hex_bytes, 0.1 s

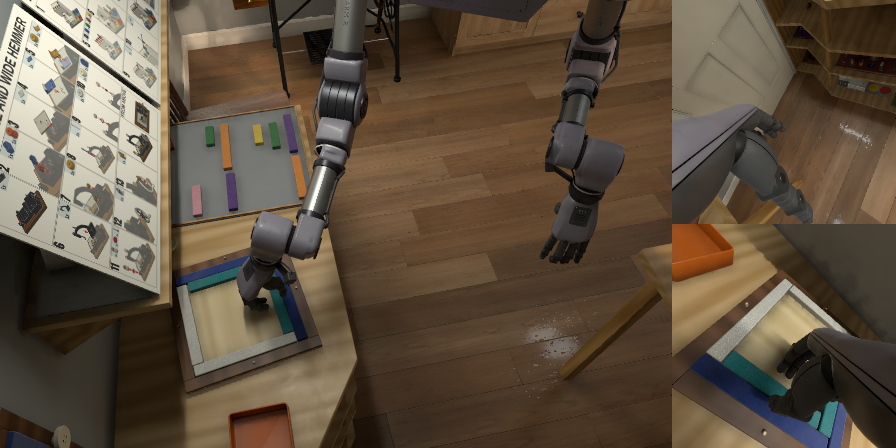R -169 1039 517, 32 94 11, -87 34 -35, 32, tips 15 23 124, 23 71 126, 5 71 126, -11 40 66, -27 38 59. L 464 966 637, 12 92 36, 29 -38 88, 96, tips 15 12 123, 26 -105 124, 5 -106 125, -16 -106 122, -40 -102 103. Base. Camera 1881, -2 82 57, 100 3 0

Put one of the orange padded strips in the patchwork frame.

8028037FA800800800A90800800800800800800800800800800800800800800800800800800800800800000800800800800800800800800800800800800800800800800800800
